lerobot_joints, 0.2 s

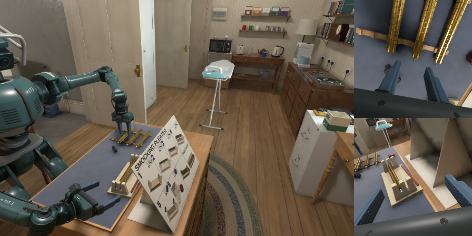R joints 78 32 -97 41 -6 62 -100, 662 -159 959, 27 92 -28, 96 -29 0, 110. L joints 104 52 -110 100 -85 77 -42, 483 262 939, 5 0 -100, 100 3 5, 42. Torso joints 384. Base. Camera 1064 -587 1534, -27 85 -45, 95 32 2
{"right_j1.pos": 78.1, "right_j2.pos": 31.8, "right_j3.pos": -97.3, "right_j4.pos": 40.6, "right_j5.pos": -5.9, "right_j6.pos": 61.7, "right_j7.pos": -100.3, "right_grip.pos": 100, "left_j1.pos": 103.7, "left_j2.pos": 51.8, "left_j3.pos": -110.5, "left_j4.pos": 100.0, "left_j5.pos": -85.3, "left_j6.pos": 76.9, "left_j7.pos": -41.9, "left_grip.pos": 38, "t1.pos": 383.8, "forward.pos": 0.0, "left.pos": 0.0, "turn_left.pos": 0.0}

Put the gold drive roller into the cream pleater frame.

{"right_j1.pos": 78.2, "right_j2.pos": 31.9, "right_j3.pos": -97.3, "right_j4.pos": 40.7, "right_j5.pos": -5.9, "right_j6.pos": 61.6, "right_j7.pos": -100.2, "right_grip.pos": 100, "left_j1.pos": 104.3, "left_j2.pos": 58.1, "left_j3.pos": -110.8, "left_j4.pos": 102.5, "left_j5.pos": -85.4, "left_j6.pos": 78.8, "left_j7.pos": -46.6, "left_grip.pos": 36, "t1.pos": 383.8, "forward.pos": 0.1, "left.pos": 0.0, "turn_left.pos": 0.0}
